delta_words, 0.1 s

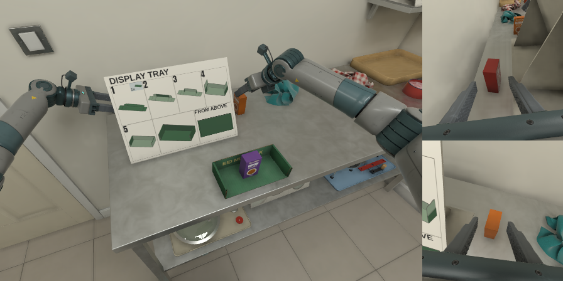R 140 467 731, -32 73 60, 88 0 48, 64. L -345 498 680, 74 50 45, 53 -1 -85, 70. Base. Head 0 46. Camera 1451, 0 72 69, 100 0 0

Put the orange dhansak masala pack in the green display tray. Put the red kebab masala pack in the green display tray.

R left 6 down 30 away 11 cw 1 L right 34 down 19 away 21 cw 1 B500500500
